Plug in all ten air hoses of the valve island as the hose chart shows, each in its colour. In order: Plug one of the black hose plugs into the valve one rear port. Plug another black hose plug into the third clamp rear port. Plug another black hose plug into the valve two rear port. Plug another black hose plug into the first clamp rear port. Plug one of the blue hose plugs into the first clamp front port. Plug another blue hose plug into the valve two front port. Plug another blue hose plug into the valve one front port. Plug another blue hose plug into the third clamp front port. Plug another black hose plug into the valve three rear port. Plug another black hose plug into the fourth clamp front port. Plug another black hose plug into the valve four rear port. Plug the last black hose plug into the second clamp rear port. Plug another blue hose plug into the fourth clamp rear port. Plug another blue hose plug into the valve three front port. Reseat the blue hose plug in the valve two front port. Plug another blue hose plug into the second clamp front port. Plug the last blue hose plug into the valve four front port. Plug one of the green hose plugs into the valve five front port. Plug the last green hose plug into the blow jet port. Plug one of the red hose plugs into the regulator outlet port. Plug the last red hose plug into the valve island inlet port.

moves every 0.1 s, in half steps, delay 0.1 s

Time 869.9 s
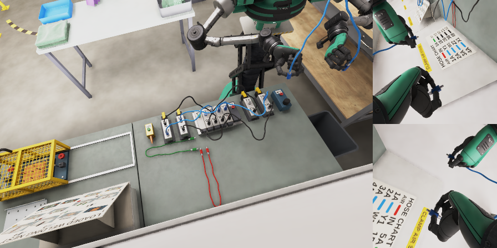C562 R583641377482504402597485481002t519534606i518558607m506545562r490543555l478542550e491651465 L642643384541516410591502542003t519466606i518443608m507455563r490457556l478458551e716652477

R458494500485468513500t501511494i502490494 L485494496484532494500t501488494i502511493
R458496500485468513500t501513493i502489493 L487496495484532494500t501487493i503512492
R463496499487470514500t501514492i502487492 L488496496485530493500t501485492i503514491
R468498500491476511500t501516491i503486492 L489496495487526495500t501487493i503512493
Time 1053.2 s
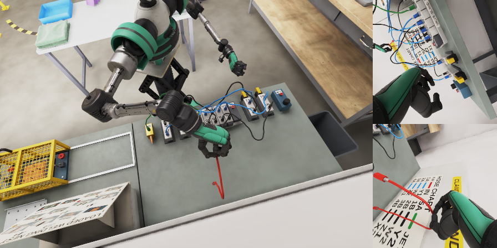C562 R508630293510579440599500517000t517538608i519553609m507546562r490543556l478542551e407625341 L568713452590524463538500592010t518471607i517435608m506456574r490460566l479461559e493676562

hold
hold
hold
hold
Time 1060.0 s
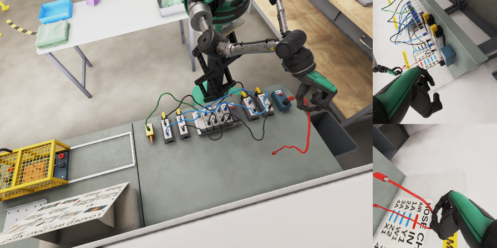C562 R580626326493578437599500489000t517538608i519553609m507546562r490543556l478542551e511626411 L641713449560524424578500562010t518471607i517435608m506456574r490460566l479461559e628676581

hold
hold
hold
hold
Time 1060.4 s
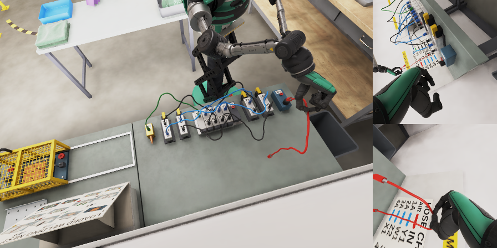C562 R580626326493578437599501489000t517538608i519553609m507546562r490543556l478542551e511626411 L641713449560525424578500562010t518471607i517435608m506456574r490460566l479461559e628676581

hold
hold
hold
hold
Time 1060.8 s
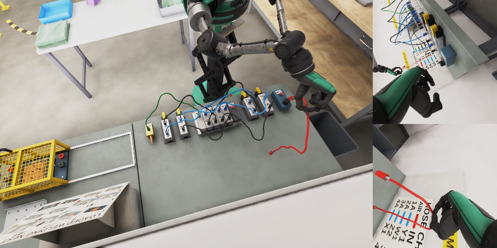C562 R580626326493578437599500489000t517538608i519553609m507546562r490543556l478542551e511626411 L641713449561524424578500562010t518471607i517435608m506456574r490460566l479461559e628676581

hold
hold
hold
hold
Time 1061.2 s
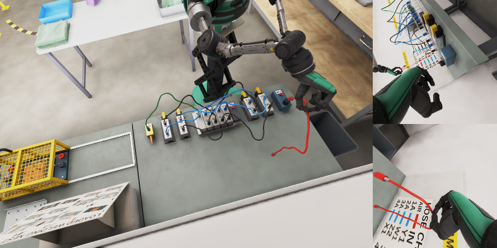C562 R580626326493578437599500489000t517538608i519553609m507546562r490543556l478542551e511626411 L641713449561524424578500562010t518471607i517435608m506456574r490460566l479461559e628676581

hold
hold
hold
hold
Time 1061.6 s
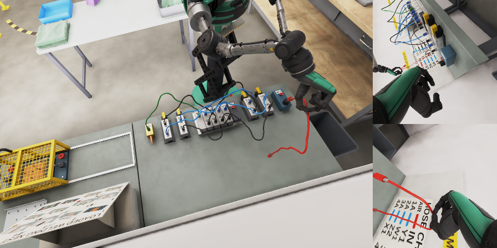C562 R580626326493578437599500489000t517538608i519553609m507546562r490543556l478542551e511626411 L641713449561524424578500562010t518471607i517435608m506456574r490460566l479461559e628676581

hold
hold
hold
hold
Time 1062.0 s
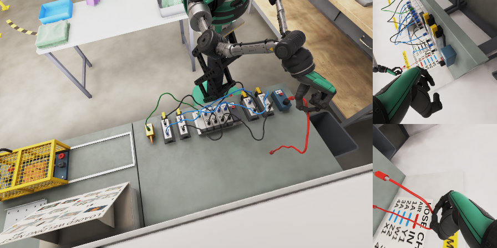C562 R580626326493578437599500489000t517538608i519553609m507546562r490543556l478542551e511626411 L641713449561524424578500562010t518471607i517435608m506456574r490460566l479461559e628676581

hold
hold
hold
hold
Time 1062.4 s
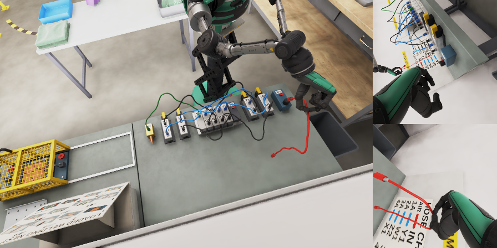C562 R580626326493578437599500489000t517538608i519553609m507546562r490543556l478542551e511626411 L641713449561524424578500562010t518471607i517435608m506456574r490460566l479461559e628676581

hold
hold
hold
hold
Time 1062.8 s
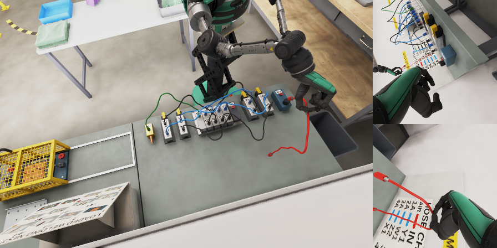C562 R580626326493578437599500489000t517538608i519553609m507546562r490543556l478542551e511626411 L641713449561524424578500562010t518471607i517435608m506456574r490460566l479461559e628676581

hold
hold
hold
hold
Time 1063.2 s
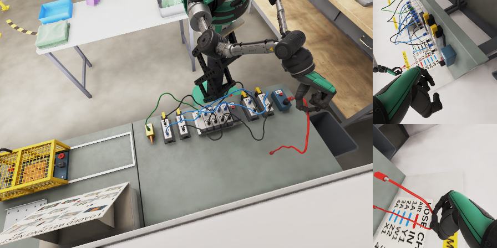C562 R580626326493578437599500489000t517538608i519553609m507546562r490543556l478542551e511626411 L641713449561524424578500562010t518471607i517435608m506456574r490460566l479461559e628676581

hold
hold
hold
hold
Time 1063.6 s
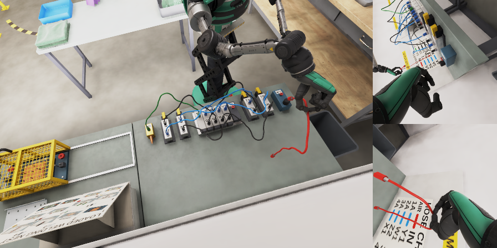C562 R580626326493578437599500489000t517538608i519553609m507546562r490543556l478542551e511626411 L641713449561524424578500562010t518471607i517435608m506456574r490460566l479461559e628676581

hold
hold
hold
hold
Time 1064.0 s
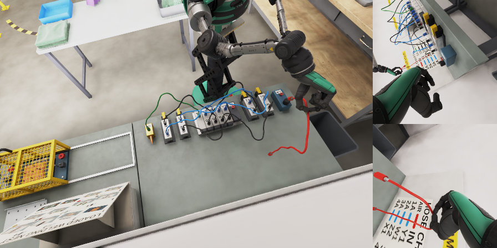C562 R580626326493578437599500489000t517538608i519553609m507546562r490543556l478542551e511626411 L641713449561524424578500562010t518471607i517435608m506456574r490460566l479461559e628676581

hold
hold
hold
hold
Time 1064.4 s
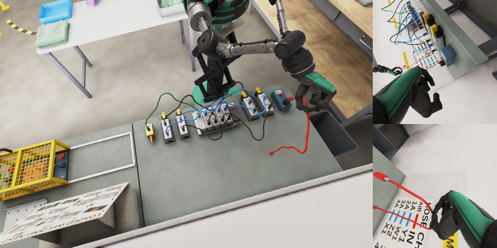C562 R580626326493578437599500489000t517538608i519553609m507546562r490543556l478542551e511626411 L641713449561524424578500562010t518471607i517435608m506456574r490460566l479461559e628676581

hold
hold
hold
hold
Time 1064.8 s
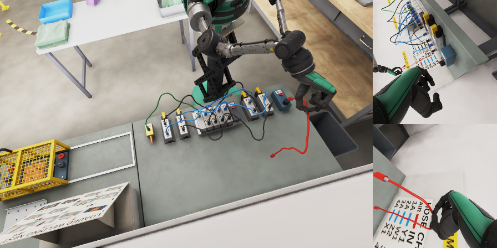C562 R580626326493578437599500489000t517538608i519553609m507546562r490543556l478542551e511626411 L641713449561524424578500562010t518471607i517435608m506456574r490460566l479461559e628676581

hold
hold
hold
hold
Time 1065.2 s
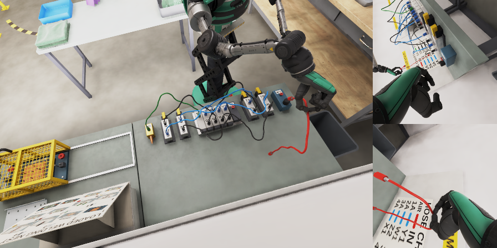C562 R580626326493578437599500489000t517538608i519553609m507546562r490543556l478542551e511626411 L641713449561524424578500562010t518471607i517435608m506456574r490460566l479461559e628676581

hold
hold
hold
R512498506500498500500 L496498498t500501500i500499500
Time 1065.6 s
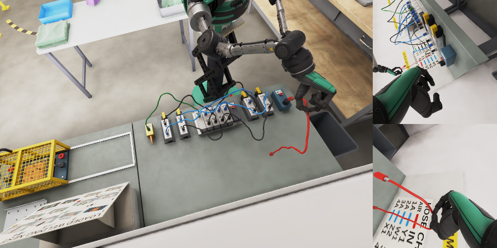C562 R580626326493578437599500489000t517538608i519553609m507546562r490543556l478542551e511626411 L641713449561524424578500562010t518471607i517435608m506456574r490460566l479461559e628676581

R526498513500494500500 L494498495500502500500t499505501i499496500
R544498521500490500500 L490498492
R552498525500490500500 L489500491501504502500t499504500
R558496528500488500500 L486498490
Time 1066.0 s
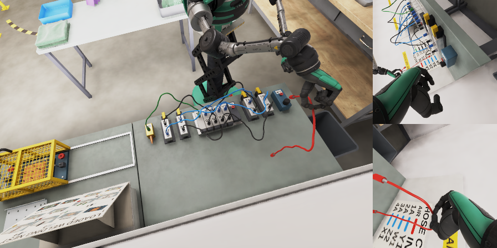C562 R588626329496578437600500495000t517538608i519553609m507546562r490543556l478542551e515625412 L639713447559525423579500561017t517475607i517431608m506456574r490460566l479461559e629676579

R557494529497488499500 L486496490500504500500
R557494529497486499500 L484498491500504500500
R554496528499486498500 L483498490503504501500
R554496528500486500500 L485498489503504501500
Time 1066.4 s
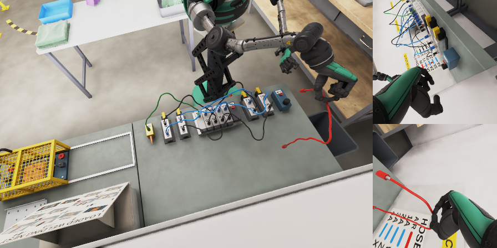C562 R599625335502577436600500504000t517538608i519553609m507546562r490543556l478542551e521624414 L636713445557526422580500559017t517476607i517431608m506456574r490460566l479461559e631675577

R555496530500486500500 L488496489500504500500
R556496532500486500500 L486498490501504502500
R554494533499484498500 L486498490501504502500
R552494532499484498500 L486496490500504500500
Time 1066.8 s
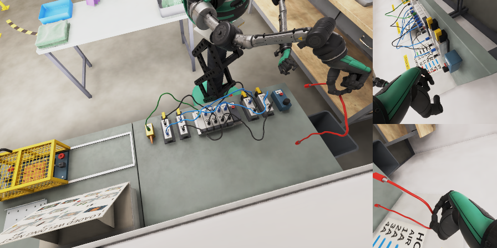C562 R611624341509577437599500514000t517538608i519553609m507546562r490543556l478542551e528621417 L634712443555526421582500557017t517476607i517431608m506456574r490460566l479461559e633673575

R552494532499484498500 L486498490500504500500
R550494536500484500500 L486498490500504500500
R547496540500484500500 L486498490501504502500
R542496546500486500500 L486498490501504502500
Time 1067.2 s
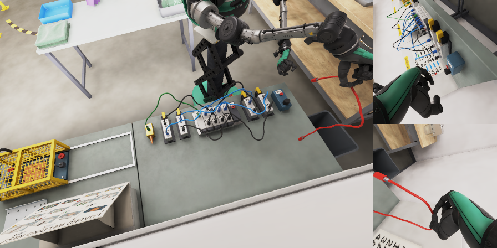C562 R621623348516577438597500525000t517538608i519553609m507546562r490543556l478542551e534618420 L631712441553527420583500555017t517476607i517431608m506456574r490460566l479461559e634673573

R534496552500486500500 L486496490
R526496558500486500500 L486498490502504499500
R521498558500488500500 L485498489
R515498560500490500500 L486496490500504500500
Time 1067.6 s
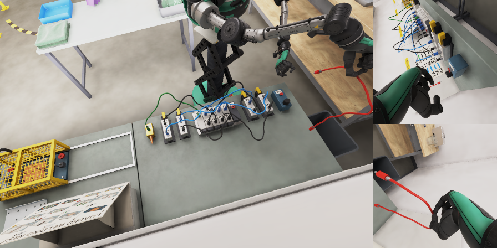C562 R627623358521576439595500533000t517538608i519553609m507546562r490543556l478542551e535621420 L628712439551527419585500553017t517476607i517431608m506456574r490460566l479461559e635673571

R513500561500490500500t501512493i502489493e486522490 L484498491501504502500
R510498564502488499500t501511493i502490493 L486498490501504502500
R507498563502488499500t501512492i502488492 L485498489501504502500
R503496564502488499500t501514491i502487491 L485496489501504502500
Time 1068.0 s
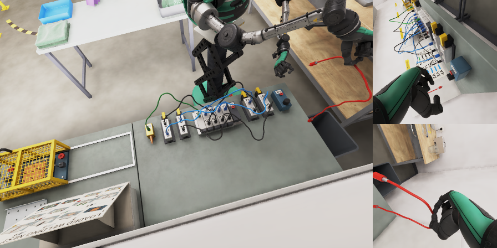C562 R630622372526576441591500540000t518538608i520553609m507546562r490543556l478542551e532627418 L625711436549528417586500551017t517476607i517431608m506456574r490460566l479461559e637672567

R500498563501488502500t502516490i502485490 L484496491
R495498562501488502500t502517488i503484488 L486496490500504500500
R490500563501488502500t503519487i504483487 L486498490502504499500
R486498564500486500500 L488498489502504499500
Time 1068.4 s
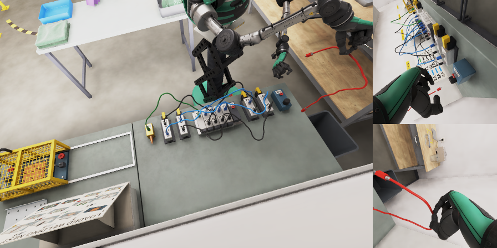C562 R629622385531576443588500548000t517538608i519552609m507546562r490543556l478542551e529632417 L622711434547529416587500549017t517476607i517431608m506456574r490460566l479461559e638671564

R485500562500486500500 L485498489501504502500
R482502561500488500500 L485498489501504502500
R482502561503488501500 L486496490501504502500
R482502561503488501500 L486498490500504500500
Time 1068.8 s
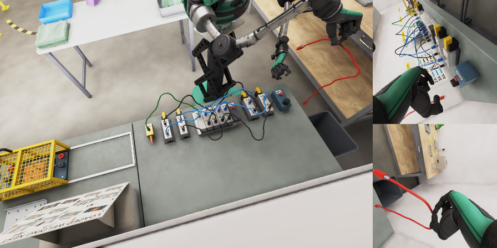C562 R626623397536576446583500555000t517538608i519552609m507546562r490543556l478542551e526636416 L619710432545530416588500547017t517476607i517431608m506456574r490460566l479461559e639670561

R481502560501488502500 L486498490500504500500
R479504561501490502500 L486498490
R478504559500490500500 L486498490503504501500
R476506560500490500500 L485498489
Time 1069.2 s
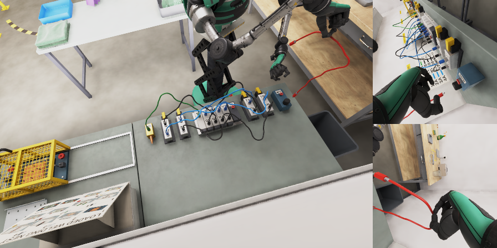C562 R622623410540576449579500561000t517538608i519552609m507546562r490543556l478542551e523640416 L616710430542530415590500544017t517476607i517431608m506456574r490460566l479461559e640669558

R477506558501490502500 L485496489501504502500
R479504551501490502500 L486498490
R482504544501492502500 L488498494500504500500
R486502532500494500500t503517488i504484488 L494498495
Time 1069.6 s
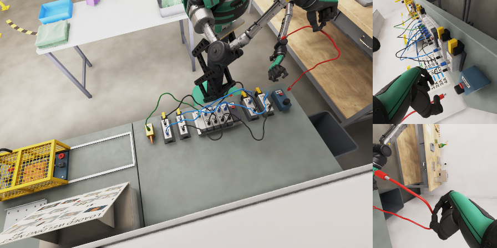C562 R617625420543576452575500566000t517538608i519552609m507546562r490543556l478542551e521643416 L613710428540531414591500542017t517476607i517431608m506456574r490460566l479461559e640668556

R490500521500496500500t502513492i503488492 L495498496
R495500511t501510494i502491494
hold
hold
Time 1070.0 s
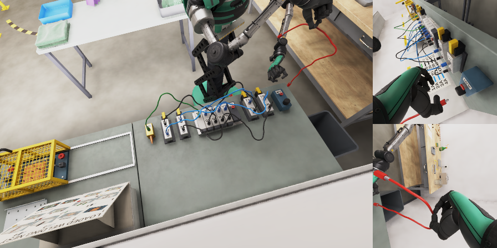C562 R616625423544576452574500568000t517538608i519553609m507546562r490543556l478542551e521643416 L613710427540531414591500542017t517476607i517431608m506456574r490460566l479461559e641668555

hold
hold
hold
hold
